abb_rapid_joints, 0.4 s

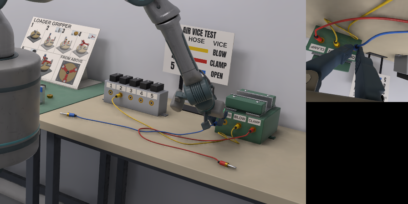R joints 36 79 71 -72 -37 36, 739 -330 70, 79 15 -60, -19 98 0, 12. Torso joints 415. Camera -696 -1135 607, 76 58 -29, 62 -78 9
MoveAbsJ [35.6,79.4,70.6,-72.4,-37.4,36.1], vmax, fine, tool0;
g_MoveTo 11.9;
Set_torso [415.2];

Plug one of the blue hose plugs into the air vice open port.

MoveAbsJ [35.1,80.1,69.2,-72.0,-36.6,36.7], vmax, fine, tool0;
g_MoveTo 8.2;
